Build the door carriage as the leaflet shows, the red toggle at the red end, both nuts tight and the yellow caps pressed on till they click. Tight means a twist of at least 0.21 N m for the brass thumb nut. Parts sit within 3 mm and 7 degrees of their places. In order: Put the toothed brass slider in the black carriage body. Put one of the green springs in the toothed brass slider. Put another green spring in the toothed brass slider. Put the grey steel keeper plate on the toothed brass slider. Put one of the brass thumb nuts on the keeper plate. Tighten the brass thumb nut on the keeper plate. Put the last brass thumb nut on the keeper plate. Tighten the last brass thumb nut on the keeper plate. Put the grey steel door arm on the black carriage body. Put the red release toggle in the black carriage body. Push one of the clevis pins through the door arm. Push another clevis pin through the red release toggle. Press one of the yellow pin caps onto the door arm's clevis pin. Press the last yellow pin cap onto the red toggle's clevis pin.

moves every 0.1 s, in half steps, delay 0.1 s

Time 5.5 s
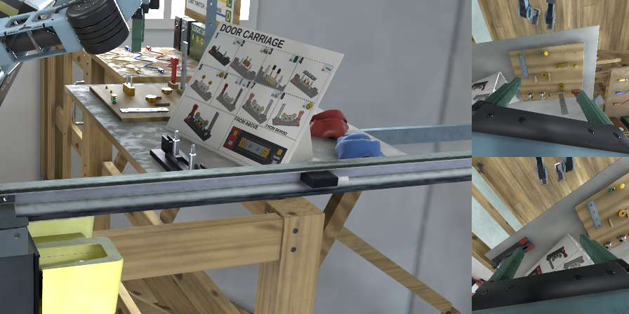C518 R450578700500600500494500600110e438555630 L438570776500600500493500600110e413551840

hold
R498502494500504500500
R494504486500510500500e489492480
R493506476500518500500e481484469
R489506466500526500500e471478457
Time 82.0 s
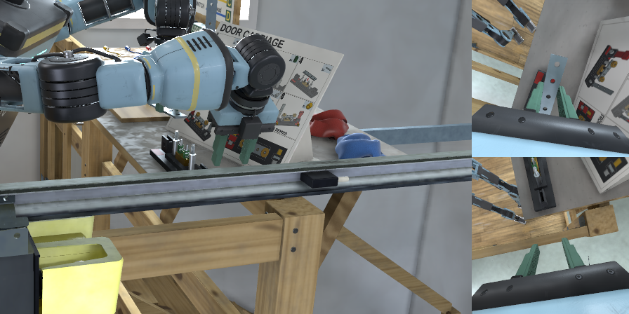C518 R506608594484593534591500541045e443567547 L471608671500600500583500556027e455549746

L535498413498514499500
L532500416500516500500
L526504431501514498500
L520512448499510497500
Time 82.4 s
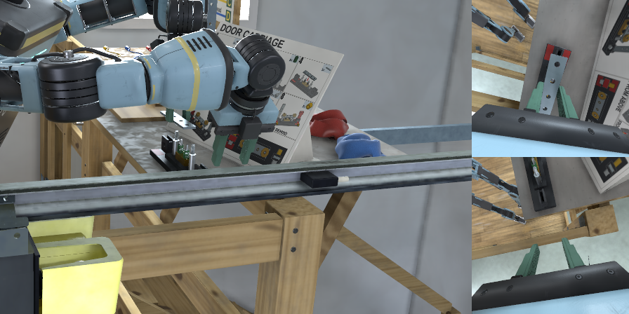C518 R506608594484593534591500541045e443567547 L479608650500600500590500544027e461550723

L515518469e504506470
L509520486498502499500
hold
L500504500
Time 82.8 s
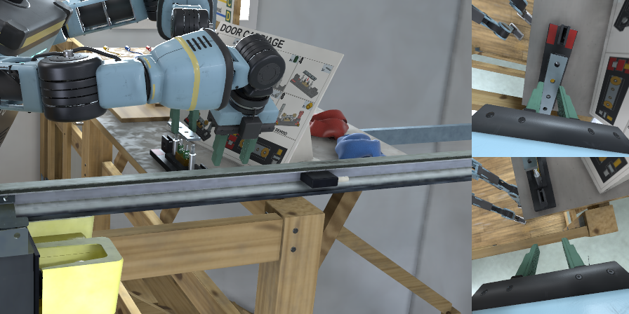C518 R506608594484593534591500541045e443567547 L482611644501600499591500541027e462552719

hold
hold
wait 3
L502502501502500501500
L503506503
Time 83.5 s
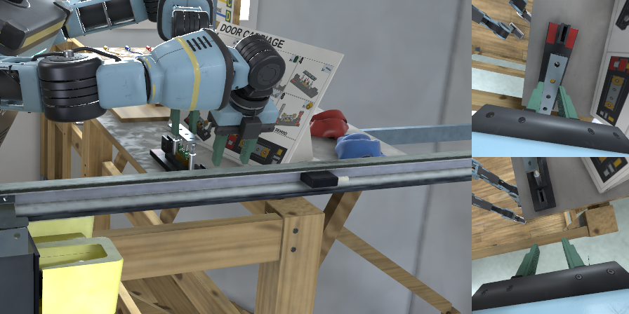C518 R506608594484593534591500541045e443567547 L482612644501600500591500541027e462552718

L503510503502498501500
L503508503
L503504503
hold
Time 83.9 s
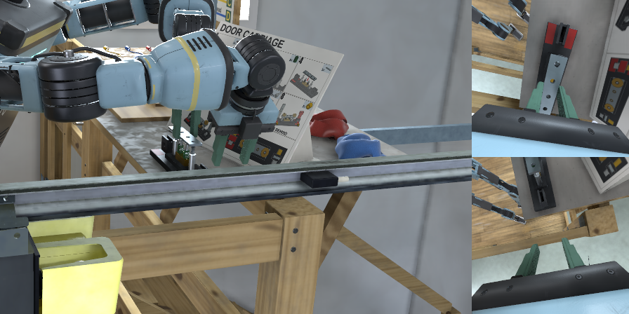C518 R506608594484593534591500541045e443567547 L483613645500600500591500542027e462553719

L500500500
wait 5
L498500499
L498502499
hold
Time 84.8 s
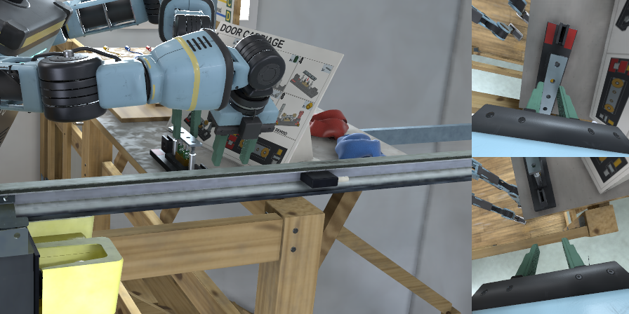C518 R506608594484593534591500541045e443567547 L482614645500600500591500542027e462553719

L501502498
L501502498
L500504500
hold
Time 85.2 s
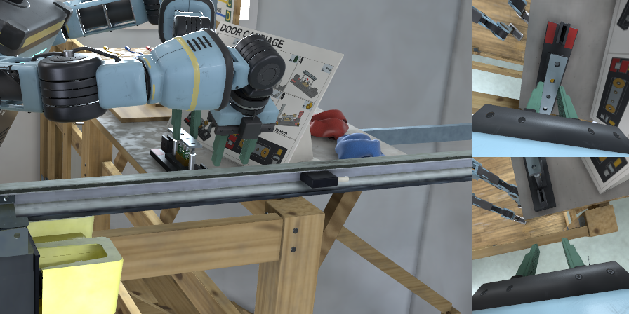C518 R506608594484593534591500541045e443567547 L482614644500600500591500542027e462553718

L500504500
L500504500
L500506500
L500506500
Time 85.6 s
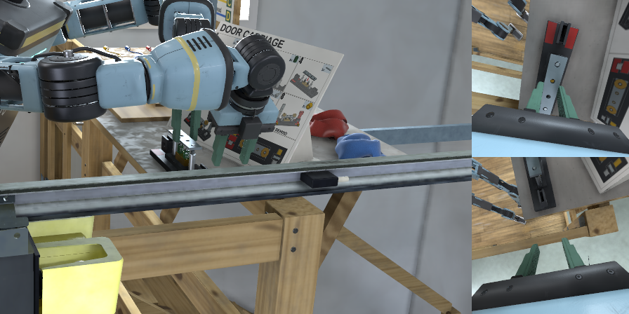C518 R506608594484593534591500541045e443567547 L482615644500600500591500542027e462554718

L499506502
L499506502
L500506500
L500506500
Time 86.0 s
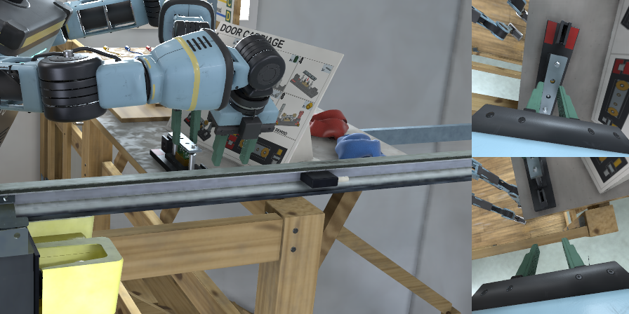C518 R506608594484593534591500541045e443567547 L482617645500600500591500542027e462555719

L500506500
L499506502
L500506500
L500506500
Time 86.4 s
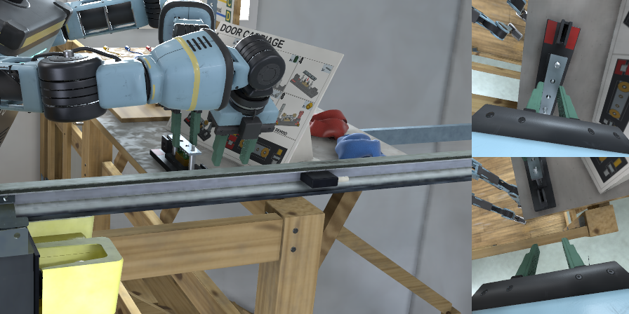C518 R506608594484593534591500541045e443567547 L482618645500600500591500542027e463556719

L500506500
hold
L500508500
hold
L500500500
hold
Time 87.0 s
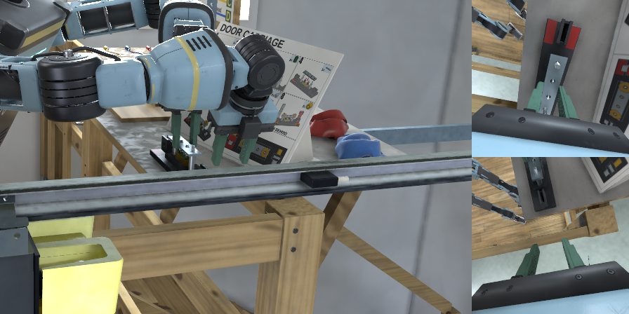C518 R506608594484593534591500541045e443567547 L482619645500600500591500542027e463556719

hold
hold
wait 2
L500500500500500500517
hold
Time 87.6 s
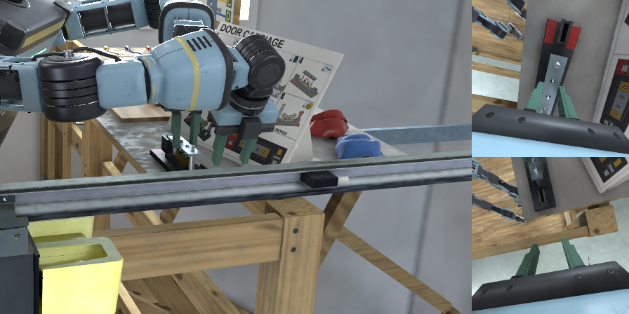C518 R506608594484593534591500541045e443567547 L482619645500600500591500542036e463556719

hold
hold
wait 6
L499484502
L498468506
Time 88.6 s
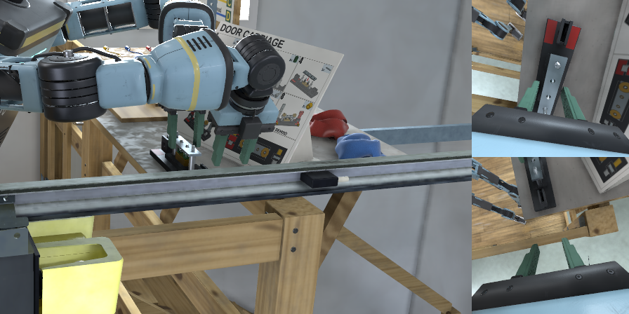C518 R506608594484593534591500541045e443567547 L482619645500600500591500542044e463556719

L493456514
L486456527
L480468550
L476482570e483480572
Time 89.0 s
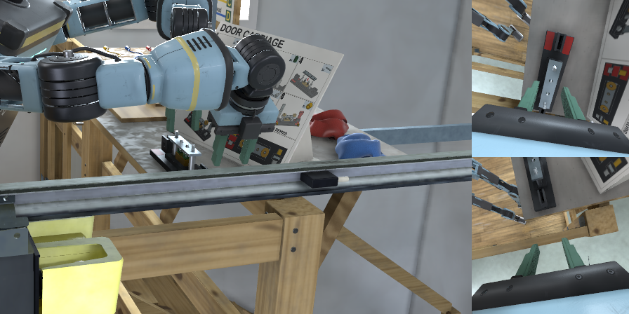C518 R506608594484593535591500541045e443567547 L480610649501600500591499542044e461552722

L472492581
L470496587
L470498587
L472500586
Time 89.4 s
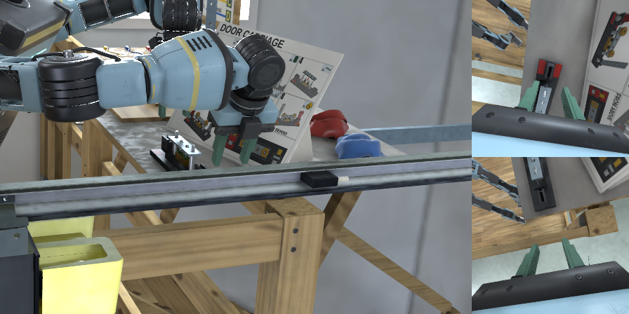C518 R506608594484593534591500541045e443567547 L474608667501600500591499542044e457550739

L471500583e464502578
L471500583
L471502583
L470504585502498501500
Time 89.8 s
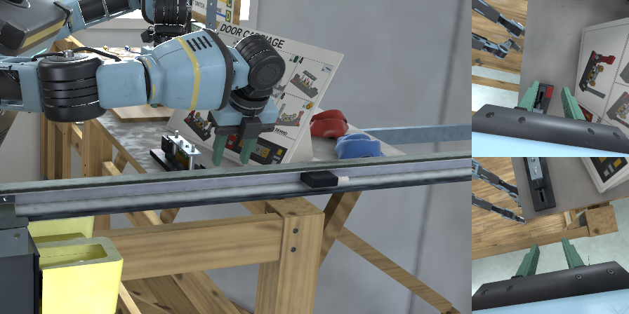C518 R506608594484593535591500541045e443567547 L468608685501600500591499542044e449551757

L471506587502494501500
L475506591500492500500e435520577
L478506592499490502500e430522573
L483506591499488502500e427528568
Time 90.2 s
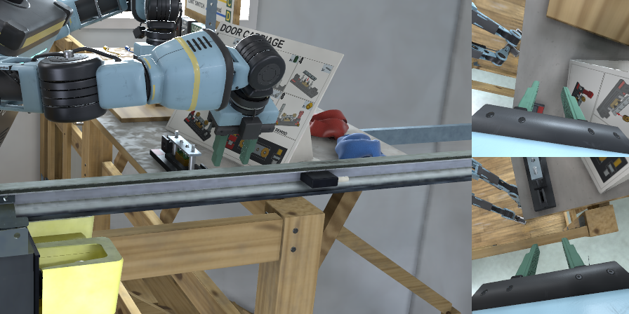C518 R506608594484593534591500541045e443567547 L462609704501600500589499546044e437556774

L484508588502488501500
L483510585502488501500
L483508585500490500500
L483508590500490500500
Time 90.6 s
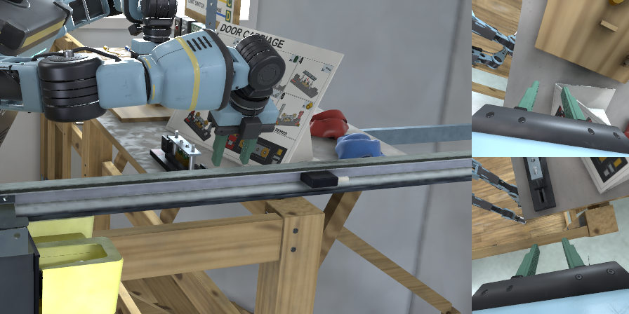C518 R506608594484593534591500541045e443567547 L458611723500600500584500554044e421563788

L485508590502492501500
L490510590502494501500
L492512588500496500500
L492516590
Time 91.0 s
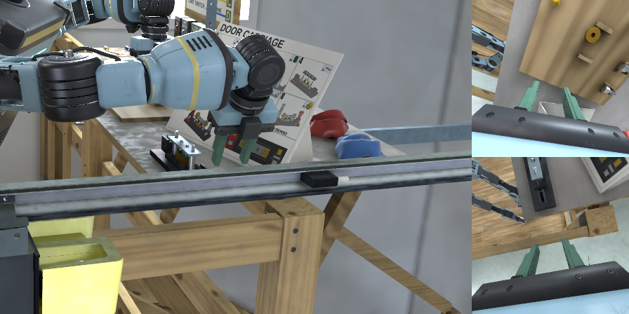C518 R506608594484593534591500541045e443567547 L455613742500600499581500558044e404571796

L489516592
L492516590
L491520586e446530502
L492524578e456528499
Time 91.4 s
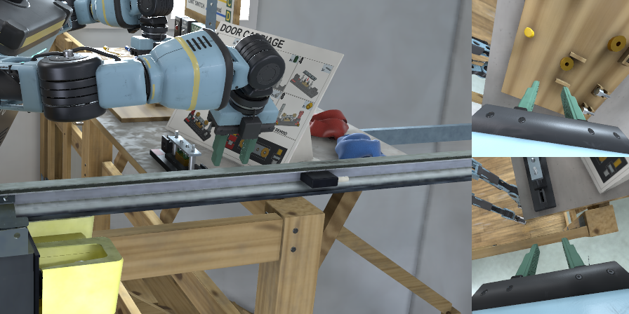C518 R506608594484593534591500541045e443567547 L453616761500600499581500558044e389578799

L495532556
L500540532
L499542515
L500530506
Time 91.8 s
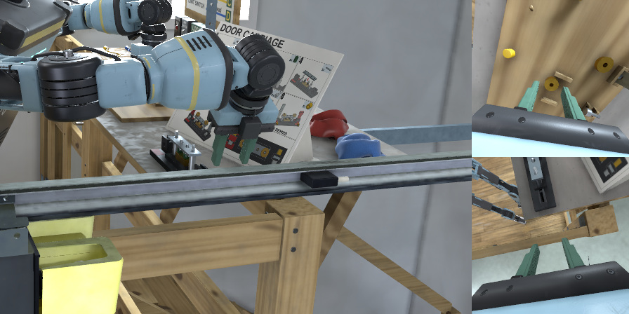C518 R506608594484593534591500541045e443567547 L452624772500600499581500558044e381583799

L499516502
hold
L500500500
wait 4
L500502500
L500504500500500500460
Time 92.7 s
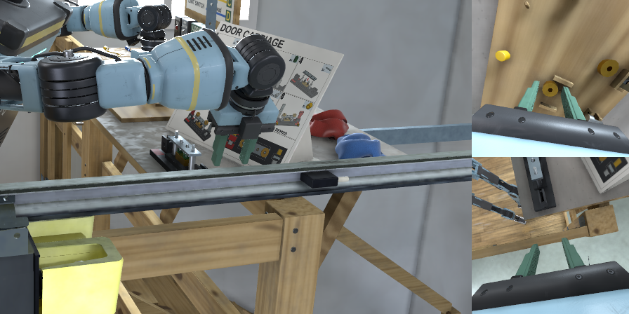C518 R506608594484593534591500541045e443567547 L452627772500600500581500558044e380583799

L500504500500500500460
L500502500500500500464
hold
hold
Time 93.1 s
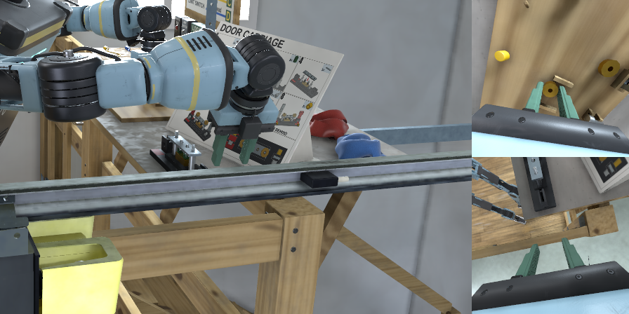C518 R506608594484593534591500541045e443567547 L452628772500600500581500558029e380583799

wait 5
L500482500
L501464498
L502448488
L505444474
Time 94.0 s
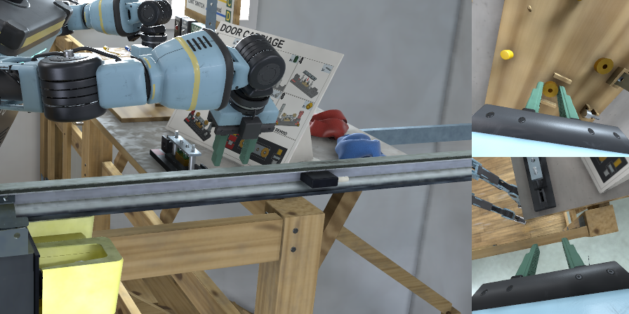C518 R506608594484593534591500541045e443567547 L452623772500600499581500559029e381583799

L507456445
L507472420
L505480406
L506484405
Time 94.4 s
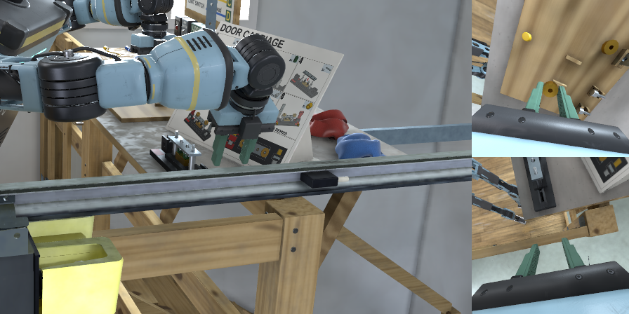C518 R506608594484593534591500541045e443567547 L454614756500600500581500558029e392577798

L510486406
L512488407e575462480
L512488405e577456474
L515488403e579454468
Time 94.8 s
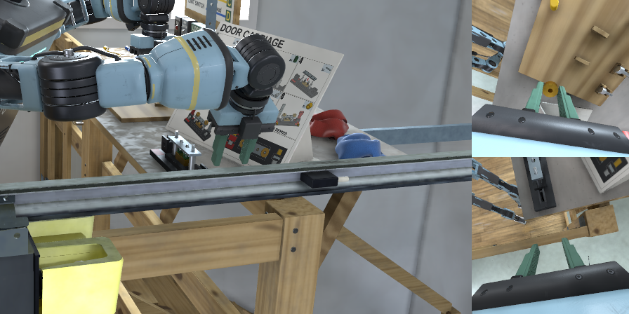C518 R506608594484593534591500541045e443566547 L456611739500600500581500558029e403572796

L516490406e582456459
L518488407
L520490407
L520492405
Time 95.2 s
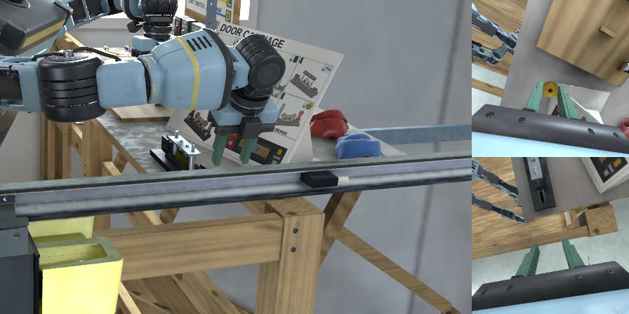C518 R506608594484593534591500541045e443567547 L459609718500600500581500558029e421562788

L522492406
L524490407e570466427
L524494407e563464423
L526496407
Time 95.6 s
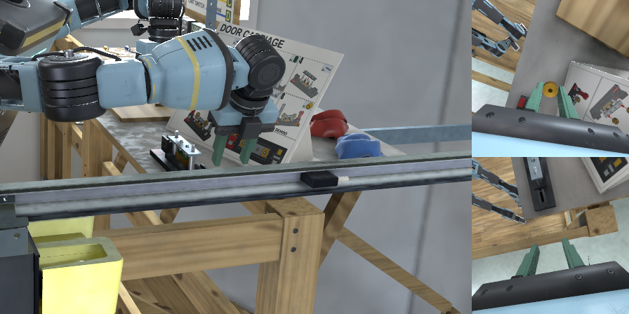C518 R506608594484593534591500541045e443567547 L464607698500600500581500558029e438555773

L530498409
L534498410
L536498411500498500500
L536498411e538488410
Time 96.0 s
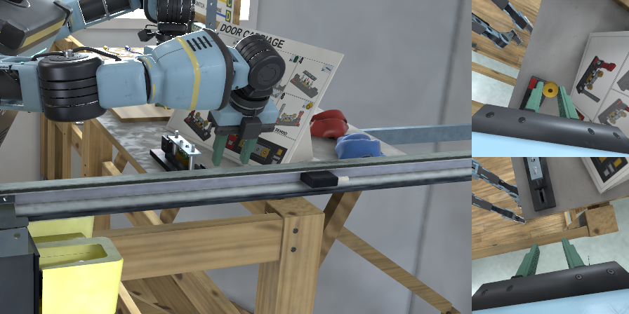C518 R506608594484593534591500541045e443567547 L471607678500600500581500559029e450550755

L536500409e531488411
L534500410
L534502410
L536504411
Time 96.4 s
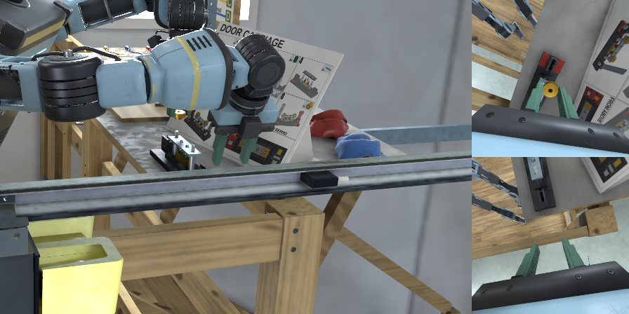C518 R506608594484593534591500541045e443567547 L478607659500600500581500559029e458549736

L534502410
L530500413e506506409
L523504430e501504424
L519512447
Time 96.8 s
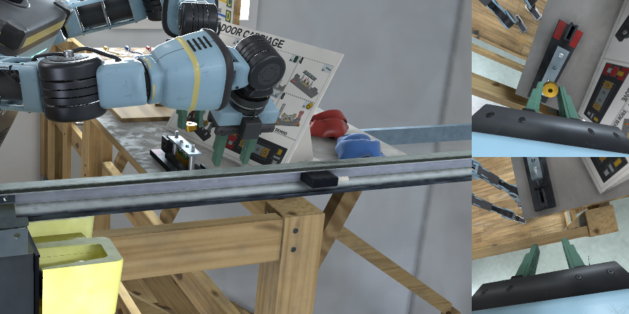C518 R506608594484593534591500541045e443567547 L486607638500600500581500559029e461551711

L513518469
L508518484
L503512492
hold
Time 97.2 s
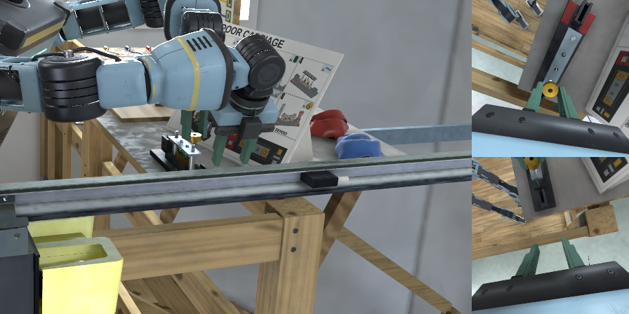C518 R506608594484593534591500541045e443567547 L488611633500600500581500559029e462553706

hold
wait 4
L499500502
L501502503
L501504503
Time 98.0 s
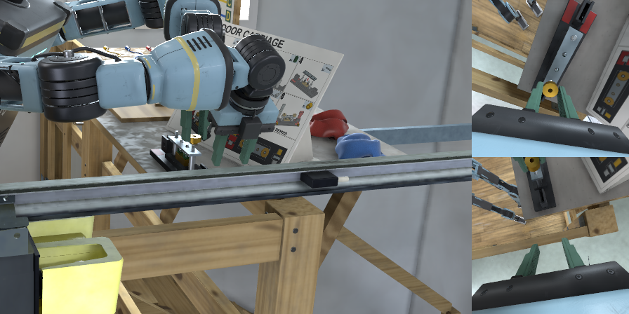C518 R506608594484593534591500541045e443567547 L488611633500600500581500559029e462554706

L502506501
L500506500
L500504500
L500504500
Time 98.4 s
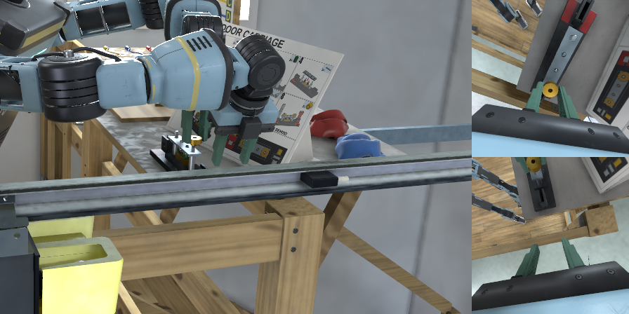C518 R506608594484593534591500541045e443567547 L488612634500600500581500559029e462554706

L500506500
L500500500
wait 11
L498500499
L496500499
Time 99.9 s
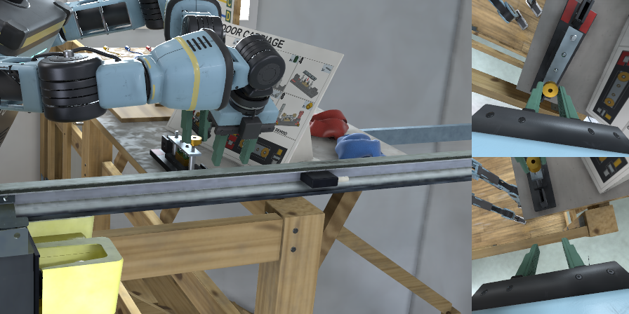C518 R506608594484593534591500541045e443567547 L488612634500600500581500559029e462554706

hold
hold
L500502500
hold
L500502500
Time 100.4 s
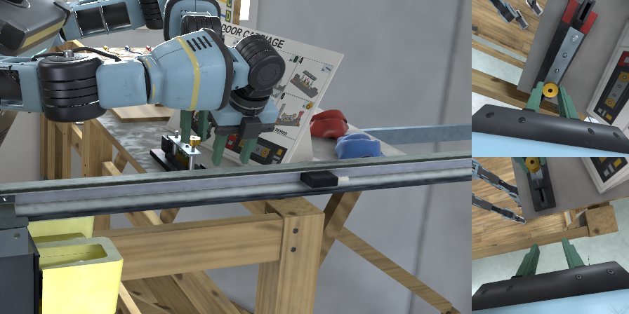C518 R506608594484593534591500541045e443567547 L487612634500600500581500559029e462554706

L500502500
L500504500
hold
L500502500
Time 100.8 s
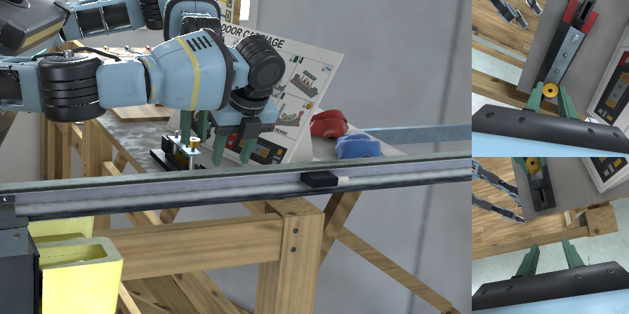C518 R506608594484593534591500541045e443567547 L487613634500600500581500559029e462555706

L500502500
hold
L500502500
L500502500
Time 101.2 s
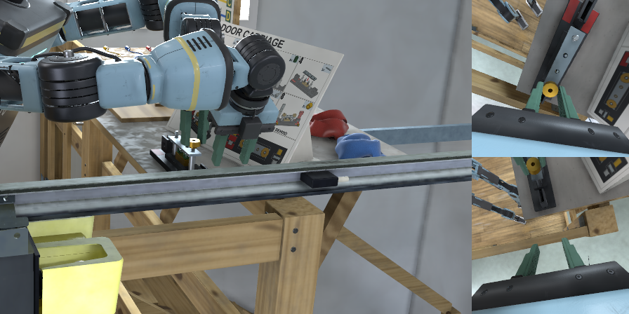C518 R506608594484593534591500541045e443567547 L487613634500600500581500559029e462555706

L500504500
hold
L500504500
hold
